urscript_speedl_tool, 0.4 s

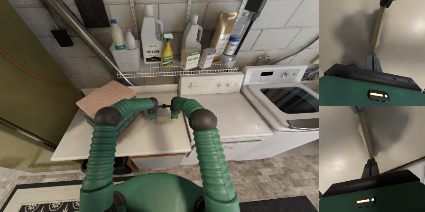R 101 754 529, -1 97 24, -2 -24 97, 2. L -53 753 524, 0 97 24, 3 24 -97, 2. Base. Head 2 49. Camera 837, -1 76 65, 100 2 0

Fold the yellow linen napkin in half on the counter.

speedl(in_tool([0.000, -0.100, 0.041, -0.41, 0.00, 0.00]), a=5) # right
rq_move(255) # right
speedl(in_tool([0.000, 0.100, 0.043, 0.42, 0.00, 0.01]), a=5) # left
rq_move(255) # left
set_base([0.000, 0.000, 0.000])
set_head([0.00, 0.00])
